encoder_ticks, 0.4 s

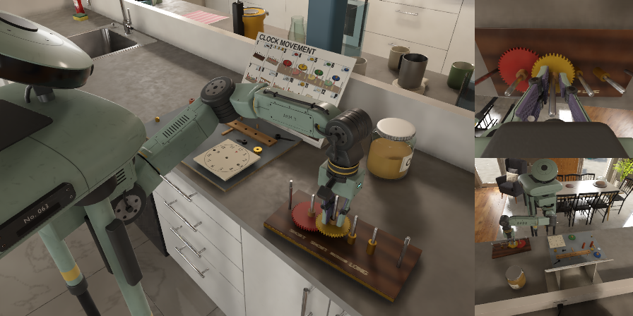R joints 14 113 83 90 -113 -96 -98, 467 -466 75, 0 0 -100, -16 -99 0, 18. Torso joints 615. Base. Camera -160 -618 719, 66 45 -60, 53 -85 -5
2210,3330,2992,3070,767,951,935,18,615,0,0,2048

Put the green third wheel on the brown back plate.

2210,3329,2991,3071,767,951,935,29,615,0,0,2048
